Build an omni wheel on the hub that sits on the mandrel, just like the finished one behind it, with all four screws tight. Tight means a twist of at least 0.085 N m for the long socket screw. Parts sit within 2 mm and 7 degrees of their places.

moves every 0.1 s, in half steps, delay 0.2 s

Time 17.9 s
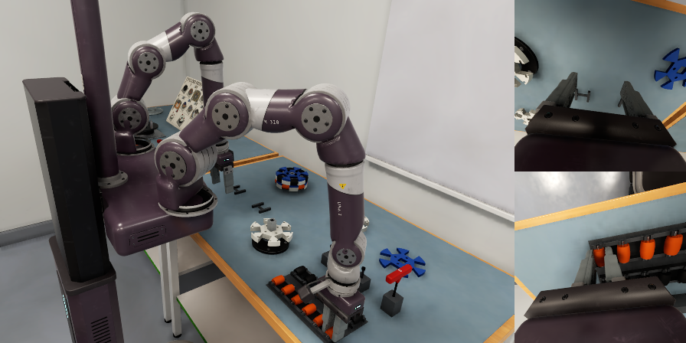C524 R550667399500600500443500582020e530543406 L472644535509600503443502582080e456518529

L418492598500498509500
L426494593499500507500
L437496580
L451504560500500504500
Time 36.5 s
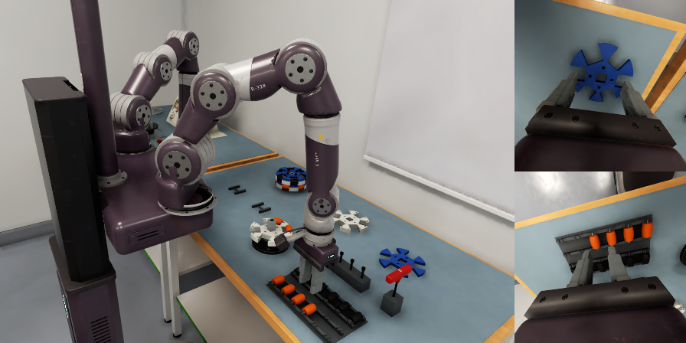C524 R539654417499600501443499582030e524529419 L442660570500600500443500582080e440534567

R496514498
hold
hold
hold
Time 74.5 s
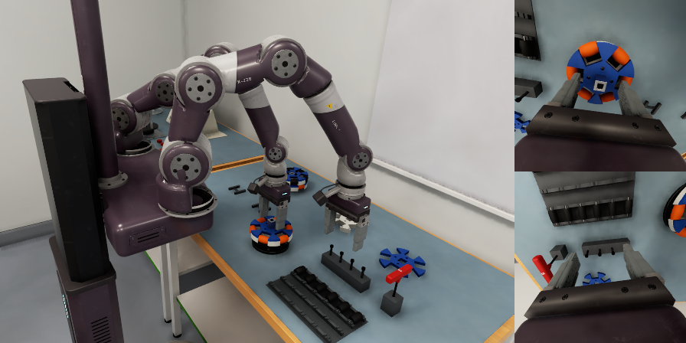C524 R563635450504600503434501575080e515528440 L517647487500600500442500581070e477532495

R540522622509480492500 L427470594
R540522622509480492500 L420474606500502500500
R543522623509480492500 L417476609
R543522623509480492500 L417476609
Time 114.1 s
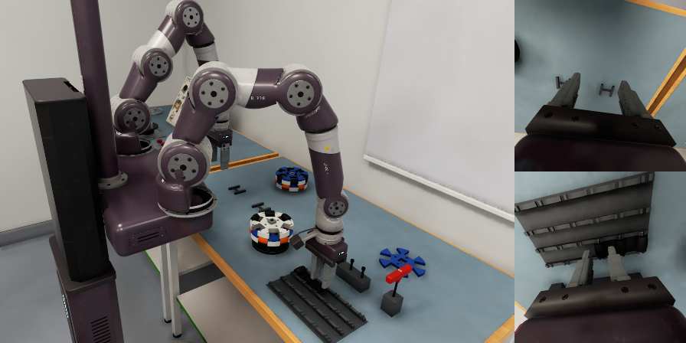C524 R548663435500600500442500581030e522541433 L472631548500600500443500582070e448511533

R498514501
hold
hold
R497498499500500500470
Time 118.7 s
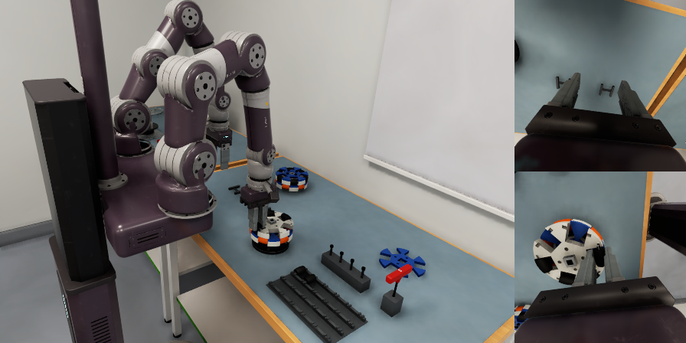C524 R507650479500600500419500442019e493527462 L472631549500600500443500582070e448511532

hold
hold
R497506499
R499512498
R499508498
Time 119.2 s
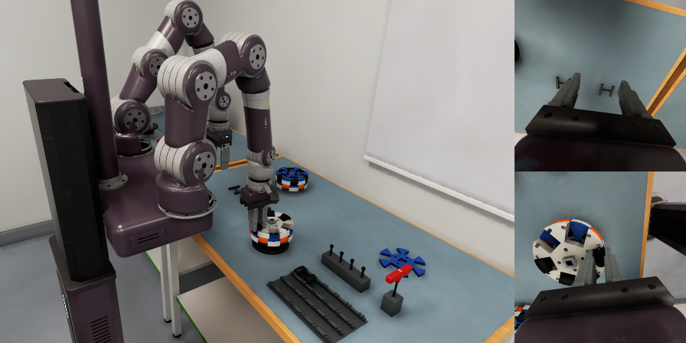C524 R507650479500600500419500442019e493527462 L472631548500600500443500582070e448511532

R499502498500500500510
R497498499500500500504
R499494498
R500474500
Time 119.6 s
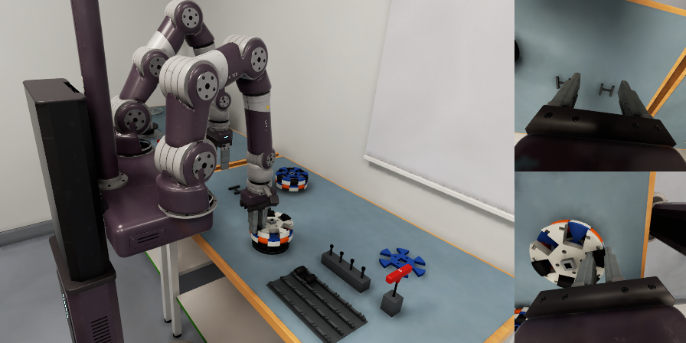C524 R507652479500600500419500442029e493528463 L472631549500600500443500582070e448511532

R501454497500502500507
R512458484500518500500
R530474467500538500500
R550488451500562500500
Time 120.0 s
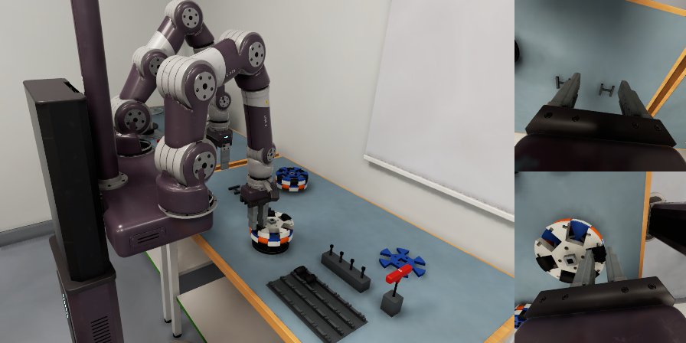C524 R507646479500600500418500443023e491523459 L472631549500600500443500582070e448511532

R563496437500580500500
R568500429497588499500
R570500428497590499500
R570504428497590499500
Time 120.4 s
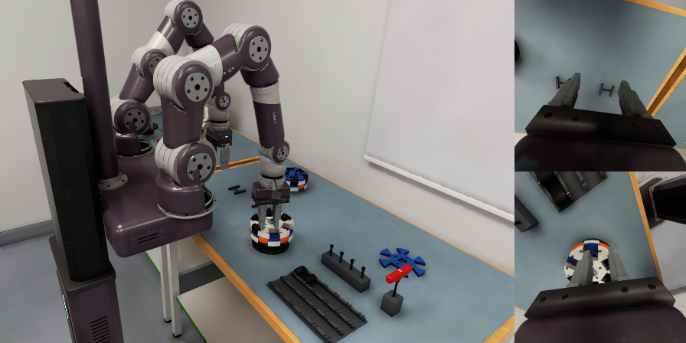C524 R518644468499600501401500488030e498522451 L472631549500600500443500582070e448511532

R568510429499588498500
R566520430499586498500
R562532435497582499500
R549550449497564499500
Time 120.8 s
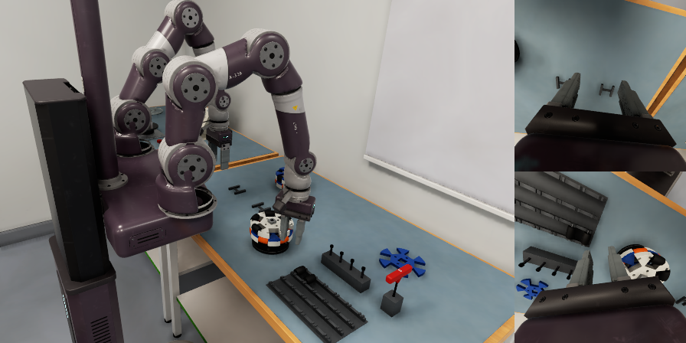C524 R533645453499600501414499551030e508525442 L472631548500600500443500582070e448511532

R531560466496542498500
R514550480496520498500
R502532492499508498500
R499514498
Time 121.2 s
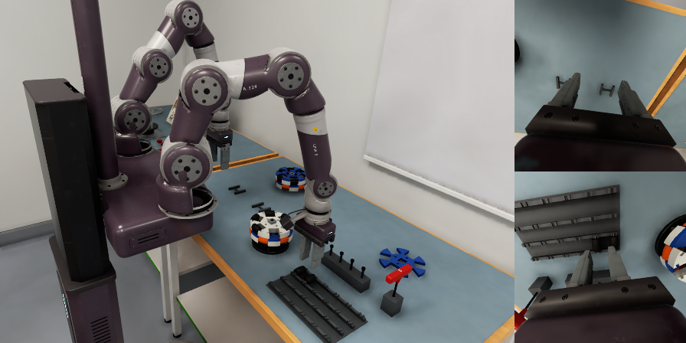C524 R543656443499600500441499581030e518535438 L472631548500600500443500582070e448511532

hold
hold
hold
R498516501
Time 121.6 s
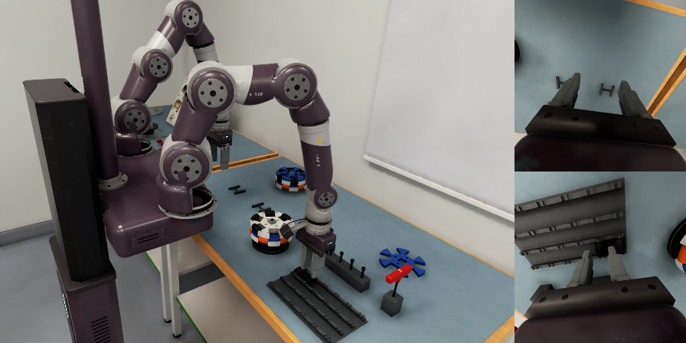C524 R543659443500600500443500582030e519537438 L472631548500600500443500582070e448511532

R498532501500498500500e509532504 Le501500502
R497536499
R497526499
R497514499
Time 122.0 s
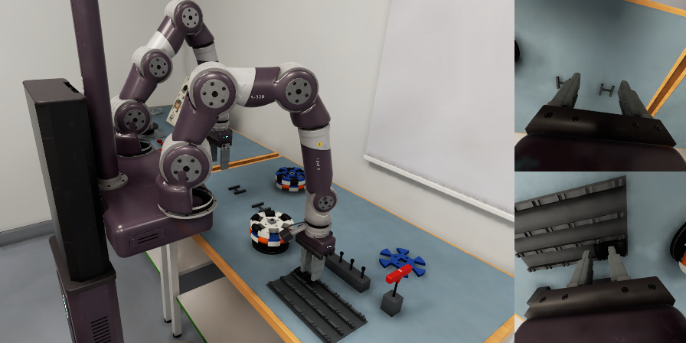C524 R543664443499600500442500581030e520542439 L472631548500600500443500582070e448511532

hold
hold
R497498499499500498470
hold
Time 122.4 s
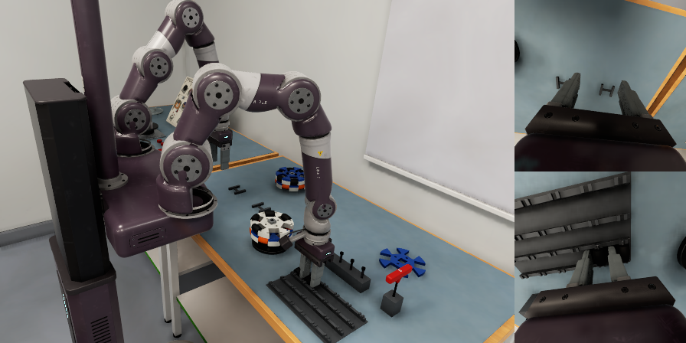C524 R543667443500600500442500581030e521543439 L472631548500600500443500582070e448511532

hold
hold
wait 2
R498478501
R498458501
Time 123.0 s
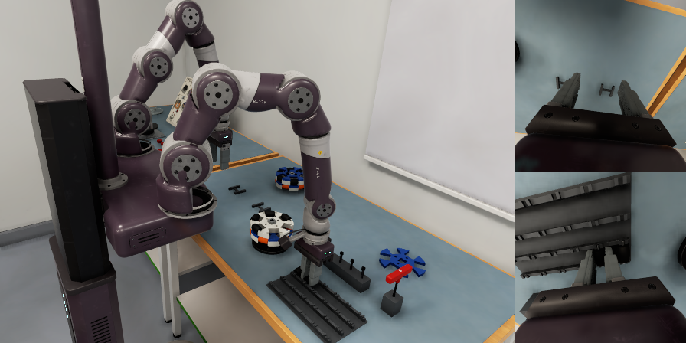C524 R543667443500600500442500581020e521543439 L472631548500600500443500582070e448511532

R496446505500502500500
R490440510501506502500
R474430531501516502500
R458426552500526500500
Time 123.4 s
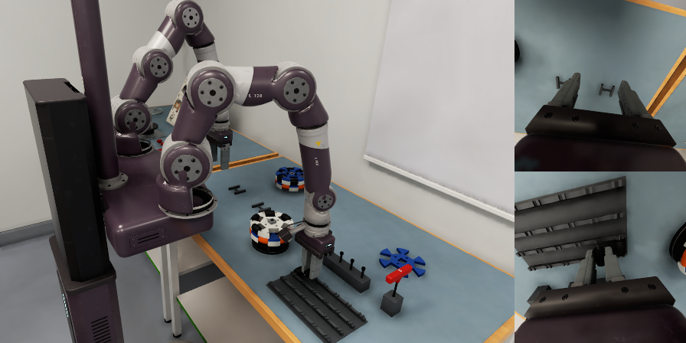C524 R542658444501600500443501582020e516534439 L472631548500600500443500582070e448511532

R443436569500534500500
R435452581501540502500
R431468585502542503500
R433482584502542503500
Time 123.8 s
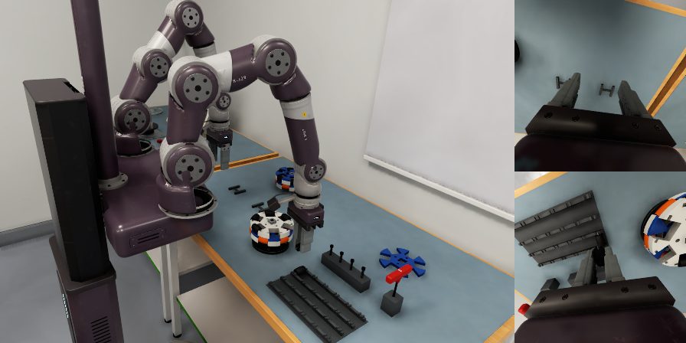C524 R533644456502600499461501592020e503523446 L472631548500600500443500582070e448511532

R446502567502534503500
R461520545503522501500
R479526524503512501500
R491522508
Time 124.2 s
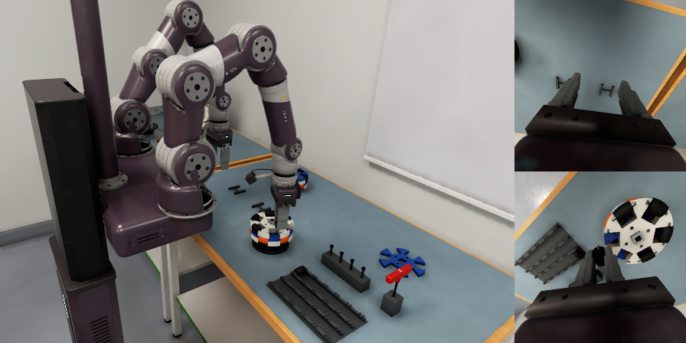C524 R521642471500600499487501599020e497523454 L472631549500600500443500582070e448511532

hold
R499502498
hold
hold
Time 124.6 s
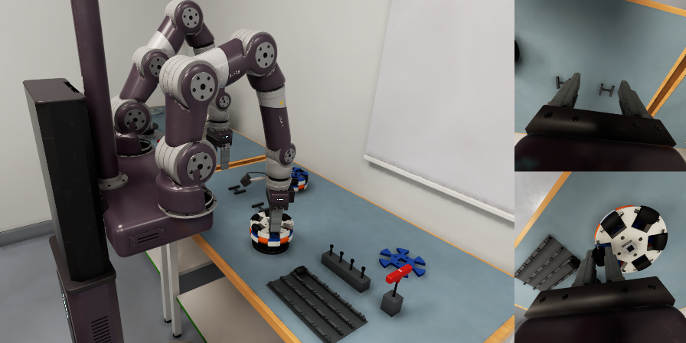C524 R519646473500600500490500599020e498525456 L472631548500600500443500582070e448511532

hold
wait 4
R499506498
R499514498
R499516498
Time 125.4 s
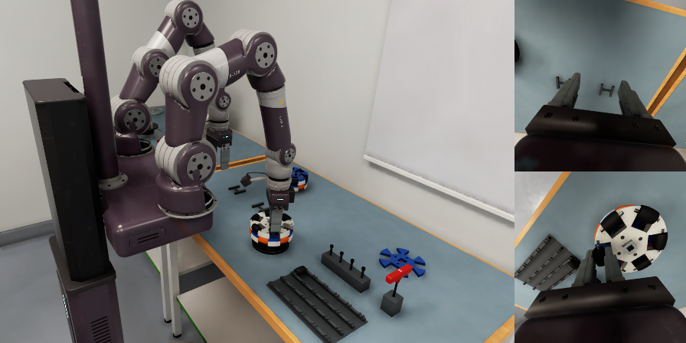C524 R519647473500600500490500599020e498525456 L472631548500600500443500582070e448511532

R499514498
R499510498
hold
hold
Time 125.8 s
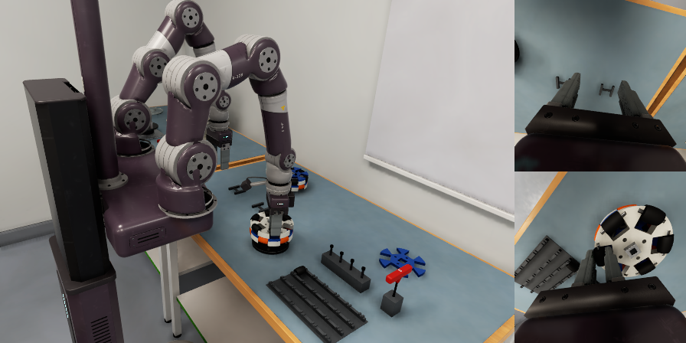C524 R520650473500600500490500599020e500528457 L472631548500600500443500582070e448511532

hold
R497504499
R497512499
hold
R500502500500500500510
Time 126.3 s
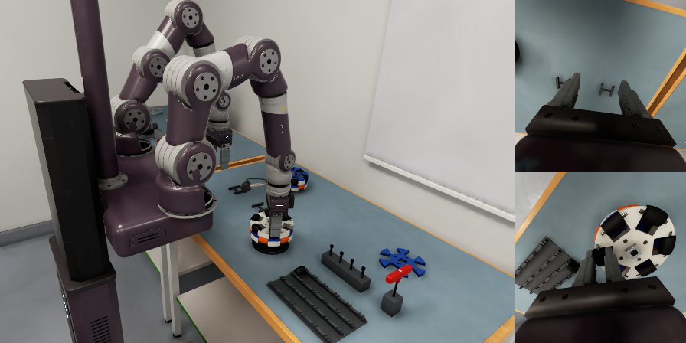C524 R519652473500600500490500599020e501529458 L472631548500600500443500582070e448511532

R500500500500500500503
R499496498
R500474500
R501454497
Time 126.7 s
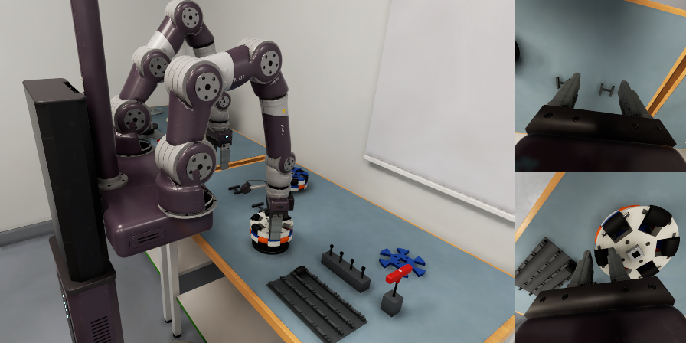C524 R519652473500600500490500599023e501529458 L472631548500600500443500582070e448511532

R507452484500490500500
R522464469500478500507
R543486443500462500500
R560508424500450500500
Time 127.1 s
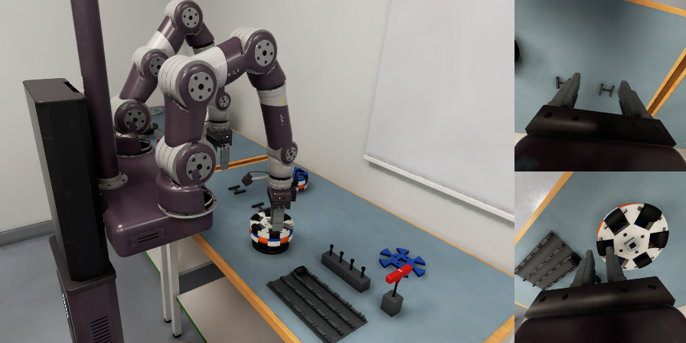C524 R522643470500600500482500598024e498523453 L472631548500600500443500582070e448511532

R563532420500448500500
R555550427499452498500
R536560450497466499500
R516560472497482499500
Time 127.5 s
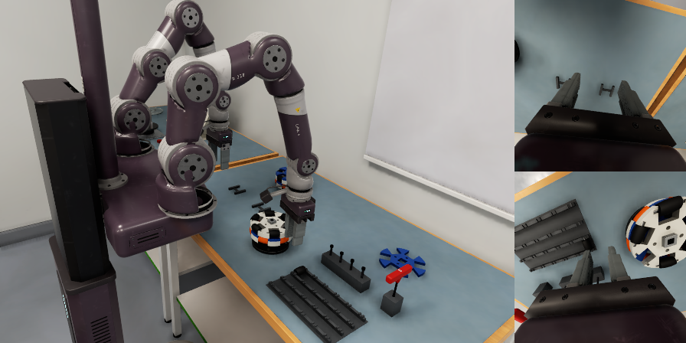C524 R534649455499600501449499586030e509528445 L472631548500600500443500582070e448511532

R505546488
R501526497
R497512499
hold
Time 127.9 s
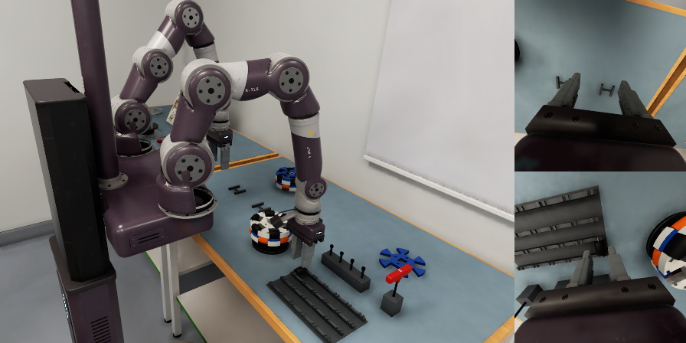C524 R537659451499600500442499582030e515536444 L472631548500600500443500582070e448511532

hold
hold
R500516500
R500532500
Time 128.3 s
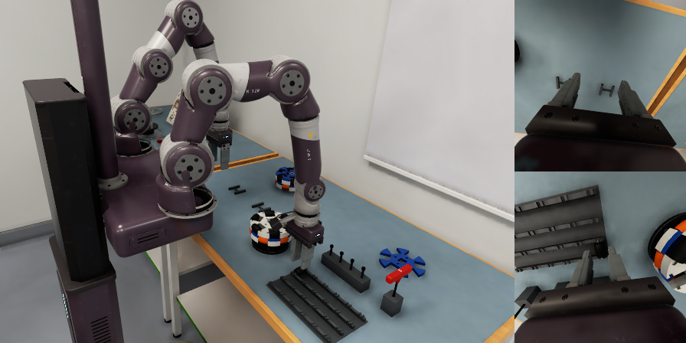C524 R537660451500600500442500582030e516536445 L472631548500600500443500582070e448511532

R499534498
R497526499
R497514499501500497500
R497504499
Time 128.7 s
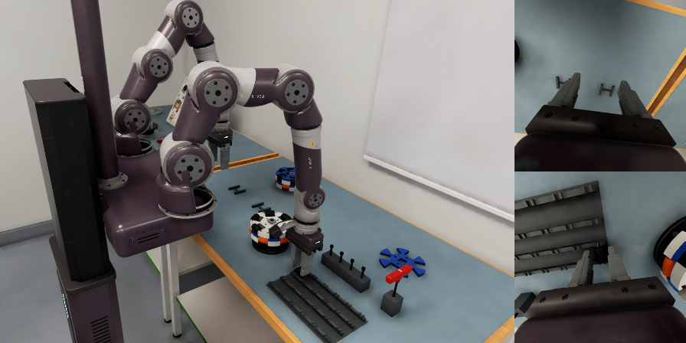C524 R537666451499600500442500582030e519542446 L472631548500600500443500582070e448511532

L497498499
R497498499500500500470
R500498500
hold
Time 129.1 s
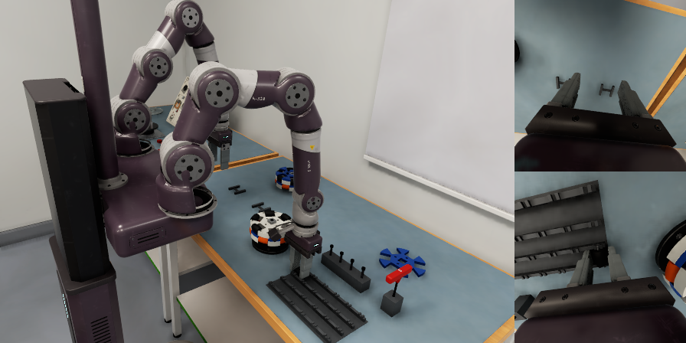C524 R537667451500600500442500582020e519542446 L472631548500600500443500582070e448511532

hold
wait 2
R497480499
R498458501
R498436504500498500500
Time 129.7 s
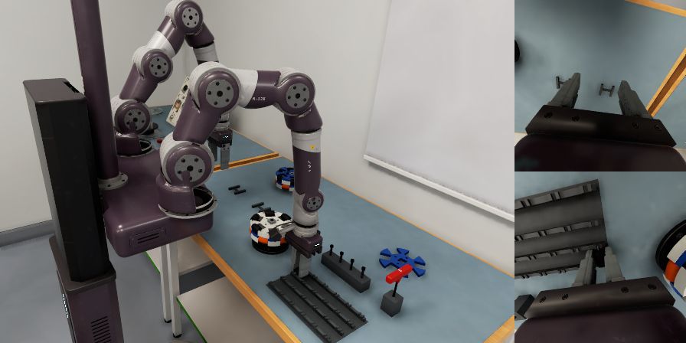C524 R537667451500600500442500582020e518541445 L472631548500600500443500582070e448511532

R495422512500494500500
R490410535500482500500
R486406563499468503500
R480426594499452503500
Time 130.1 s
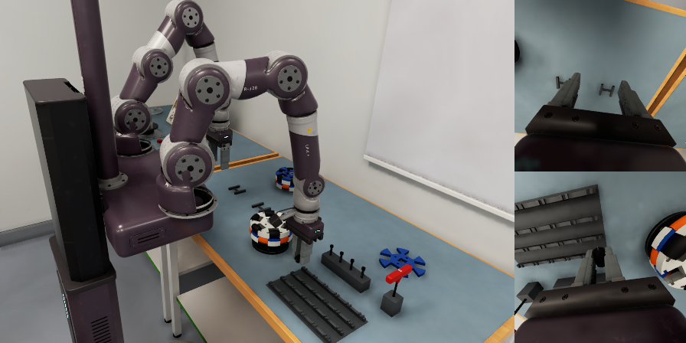C524 R536652453501600500439500580020e509528445 L472631548500600500443500582070e448511532

R477456612501442502500
R478496602501446502500
R483526579502460503500
R490534543503478501500
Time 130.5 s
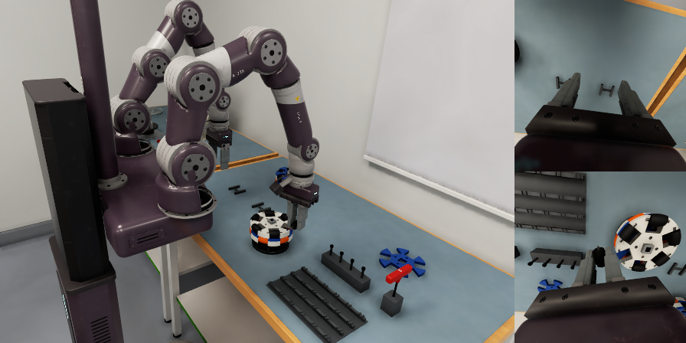C524 R533640473501600499416501554020e502524455 L472631548500600500443500582070e448511532

R495528515
R497514502502498499500
R497504499
hold
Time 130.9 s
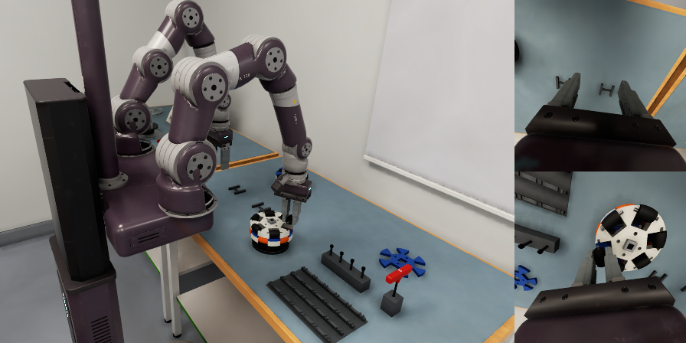C524 R531646482500600500409500541020e504528460 L472631548500600500443500582070e448511532

hold
hold
hold
hold
hold
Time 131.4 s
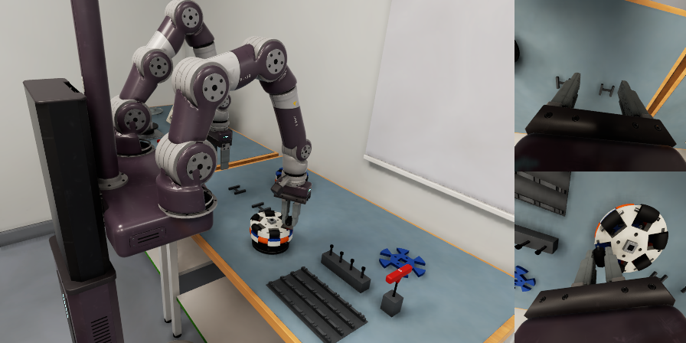C524 R531646482500600500409500541020e504528460 L472631548500600500443500582070e448511532

hold
R498502497
R497506495
R497508495
R499508498
R499510498
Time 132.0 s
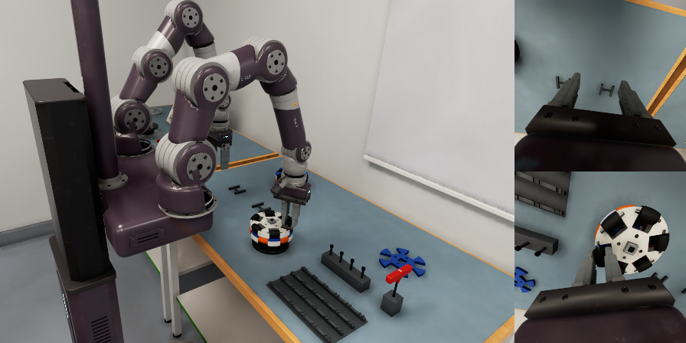C524 R531648481500600500409500541020e504529460 L472631548500600500443500582070e448511532

R499514498
R499510498
hold
hold
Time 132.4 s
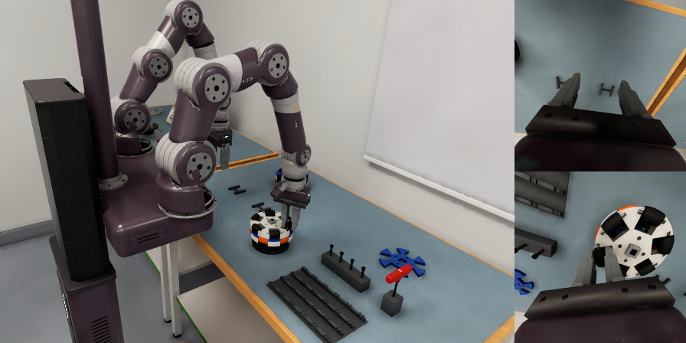C524 R531650481500600500409500541020e506531461 L472631548500600500443500582070e448511532

hold
hold
R497506499
R497512499
hold
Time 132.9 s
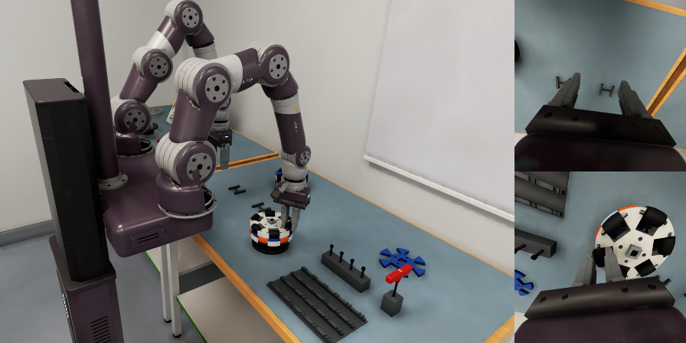C524 R531651481500600500409500541020e506531461 L472631548500600500443500582070e448511532

R499502498
hold
hold
R499498498500500500510
R499498498500500500503
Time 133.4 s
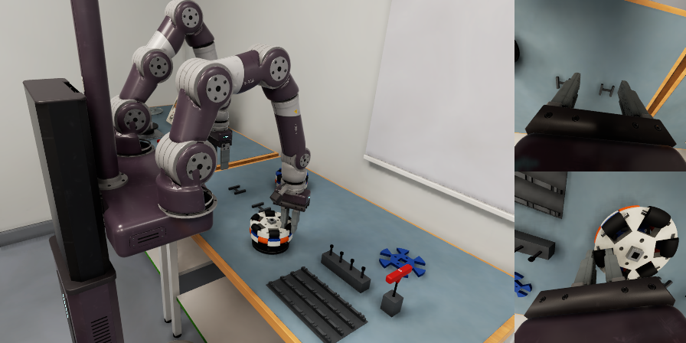C524 R531652481500600500409500541020e506532462 L472631548500600500443500582070e448511532

R499494498
R497474499
R502454499500502500540
R528458496502510499540
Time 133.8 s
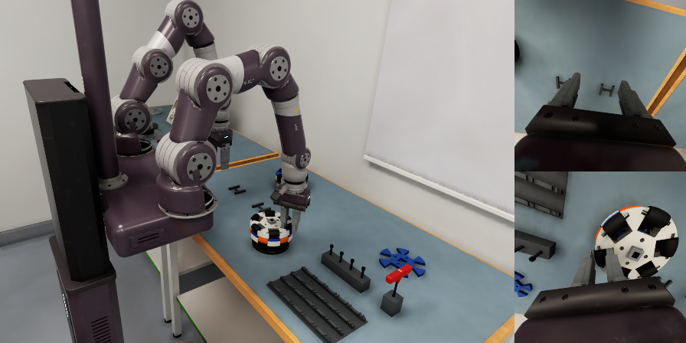C524 R531650481500600500409500541023e505531461 L472631548500600500443500582070e448511532

R557474491506520499540
R593488486507532496500
R619496483508540493500
R631498479508544493500
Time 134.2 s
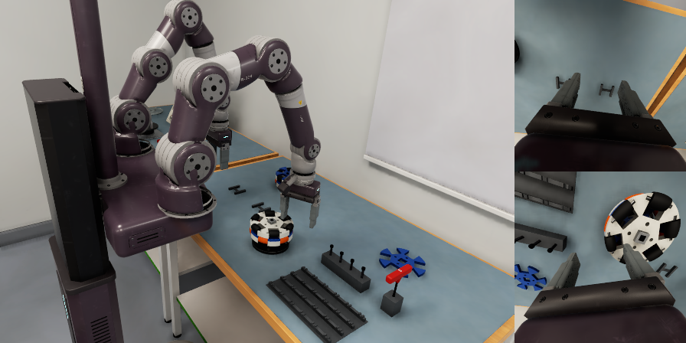C524 R542644479502600503416500554080e509529457 L472631548500600500443500582070e448511532

R632498478508546491500
R632498478507546489500
R632500478507546489500
R632504478505546488500
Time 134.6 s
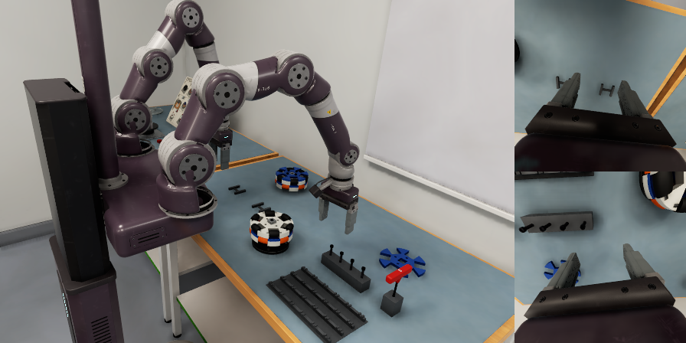C524 R571644475508599507438499578080e521536452 L472631548500600500443500582070e448511532

R634508477504546486500
R632518478504546486500
R622532479504542486500
R594550483503534489500
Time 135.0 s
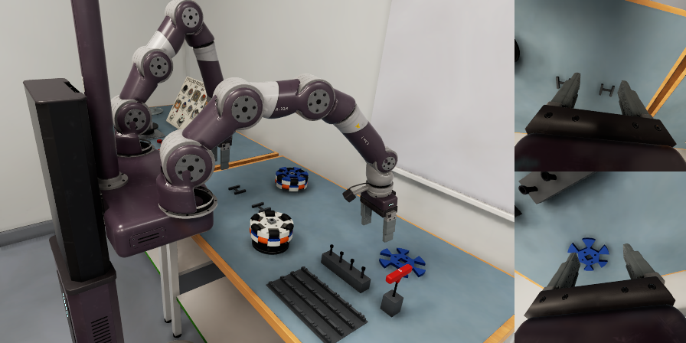C524 R599646470517598507467500594080e534551450 L472631548500600500443500582070e448511532

R564560487500522491500
R531550494501512493500
R509532500
R499514503
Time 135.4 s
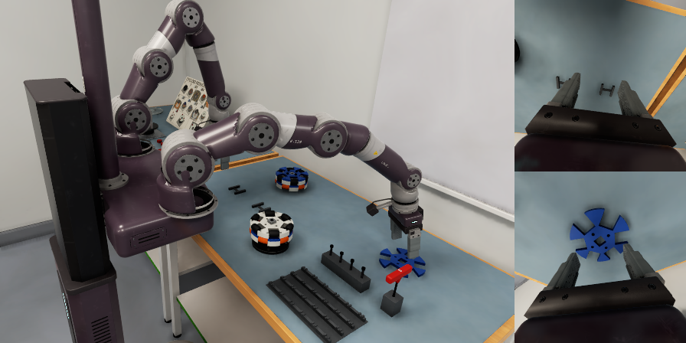C524 R614657467523597504484500599080e541570449 L472631548500600500443500582070e448511532

hold
hold
R497498499
hold
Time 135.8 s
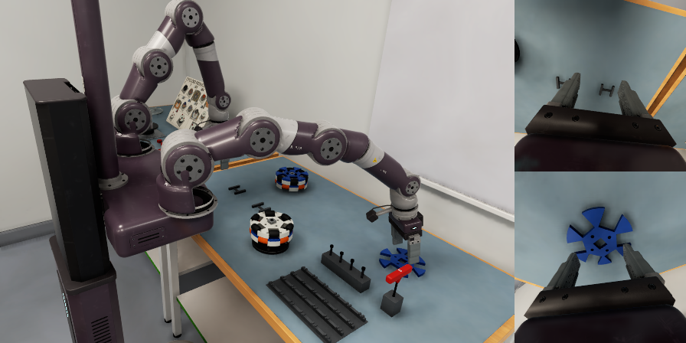C524 R614659467524597504485500599080e541572449 L472631548500600500443500582070e448511532

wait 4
R499518503
R498540504
R498542504
R498530501
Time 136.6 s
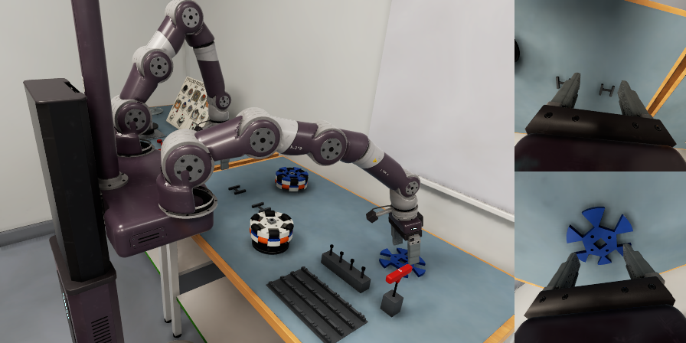C524 R614662468524597504485500599080e541576449 L472631548500600500443500582070e448511532

R497516499
hold
hold
R497496499500500500460
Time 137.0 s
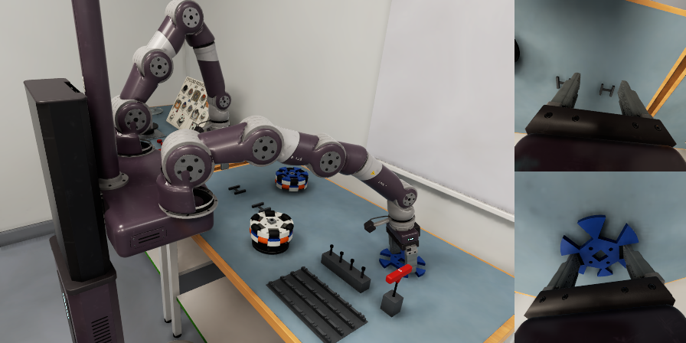C524 R614668468524597504485500599080e541580450 L472631548500600500443500582070e448511532

R497498499500500500460
R498498501500500500460
R498498501500500500490
R497498499500500500490
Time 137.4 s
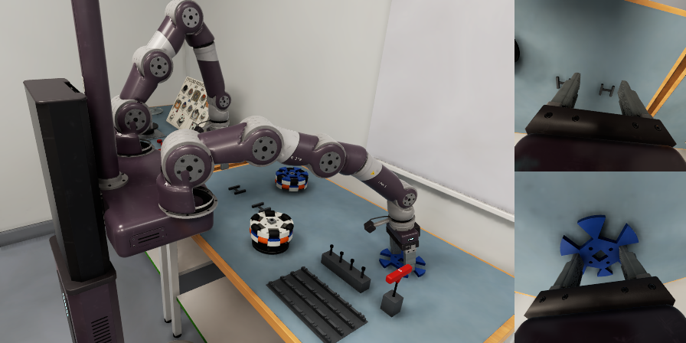C524 R614668468524597504485500599066e541580450 L472631548500600500443500582070e448511532

R497498499500500500490
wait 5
R497478499
R494458501
R480442505501500497500
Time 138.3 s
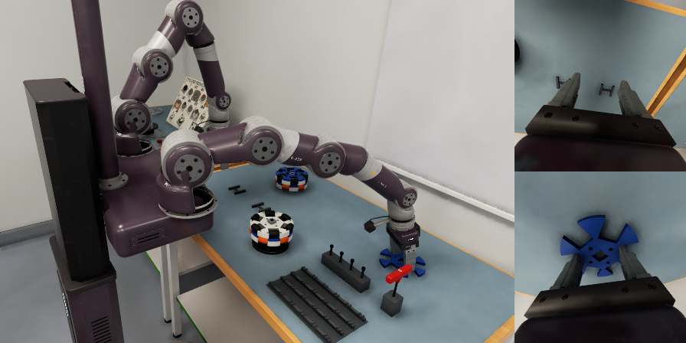C524 R614668468524597504485500599066e541579450 L472631548500600500443500582070e448511532

R455436510502500496500
R420438518508500493500
R389446524511502491500
R374456526511502491500
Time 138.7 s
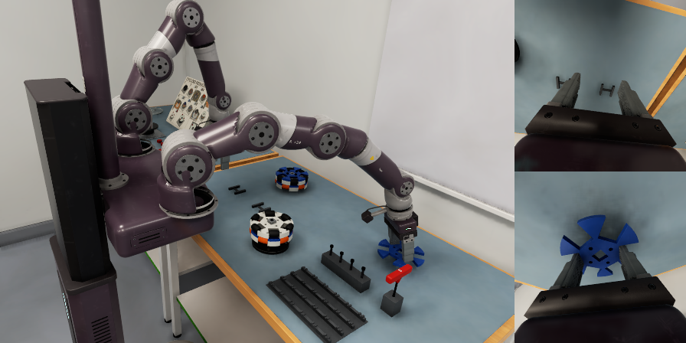C524 R609656470527596506485498599066e536559450 L472631548500600500443500582070e448511532

R371462528511500491500e422420505 Le502502503
R373466528511500491500
R374466526510500494500
R382470523504500500500e410462500 Le501500502
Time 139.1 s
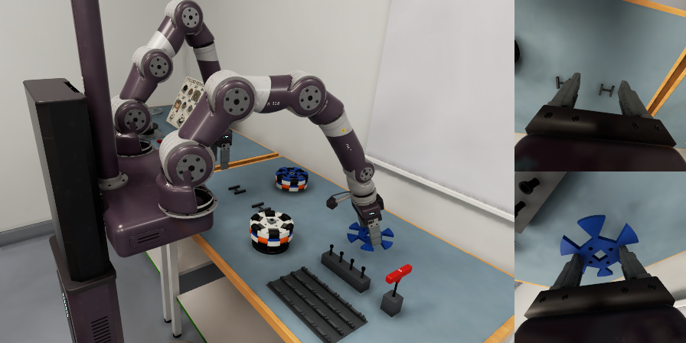C524 R583648475535593514485491598066e519539451 L472631548500600500443500582070e448511532

R393474522498502504500
R392474520492502507500
R378472521490502510500e418474498
R370472523489502513500e433458508 Le504500502
